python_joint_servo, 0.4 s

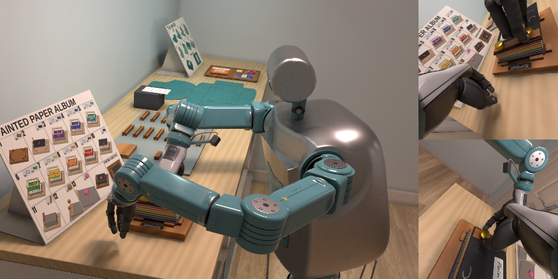R joints 102 5 -69 97 68 -80 33, 492 115 88, 0 0 -100, 56 83 0, 8, tips 9 31 124, 21 62 125, 7 45 70. L joints 107 46 -82 82 110 -67 -36, 614 197 48, 0 0 -100, -36 93 -1, 10, tips 15 -34 125, 21 -59 125, 4 -59 125. Torso joints 153. Base. Camera 641 1315 717, -18 -92 -35, -98 16 9
right.servo_j([1.783, 0.092, -1.213, 1.700, 1.183, -1.392, 0.584])
right.gripper.move(0.008)
right.move_thumb(0.009, 0.031, 0.124)
right.move_index(0.021, 0.062, 0.125)
right.move_middle(0.007, 0.045, 0.070)
left.servo_j([1.860, 0.806, -1.432, 1.430, 1.922, -1.170, -0.631])
left.gripper.move(0.010)
left.move_thumb(0.015, -0.034, 0.125)
left.move_index(0.021, -0.059, 0.125)
left.move_middle(0.004, -0.059, 0.125)
torso.move(0.153)
base.move(0.000, 0.000, 0.000)

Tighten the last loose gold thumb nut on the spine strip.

right.servo_j([1.783, 0.091, -1.213, 1.700, 1.183, -1.394, 0.585])
right.move_thumb(0.015, 0.028, 0.125)
right.move_index(0.015, 0.066, 0.125)
left.move_thumb(0.015, -0.034, 0.124)
left.move_middle(0.004, -0.060, 0.125)
